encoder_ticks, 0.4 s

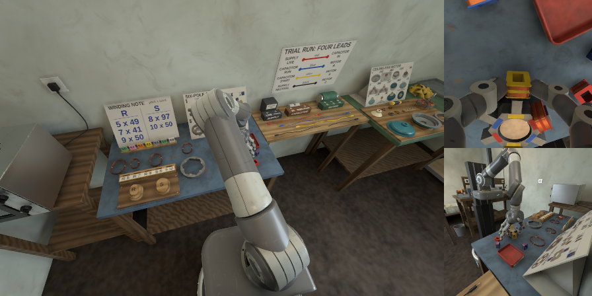R joints -19 58 -40 90 27 59 63, 650 -92 63, -3 -2 -100, -44 -90 3, 23, tips 0 -24 175, 30 94 177, 0 23 177, -30 94 177. Torso joints 805. Base. Camera 16 142 870, 63 -13 -77, -20 -98 0
1829,2703,1591,3074,2358,2718,2769,23,0,-24,175,30,94,177,0,23,177,-30,94,177,805,0,0,2048

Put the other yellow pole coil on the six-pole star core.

1819,2699,1588,3087,2358,2710,2773,9,0,-2,166,30,94,177,0,-10,162,-30,94,177,805,0,0,2048
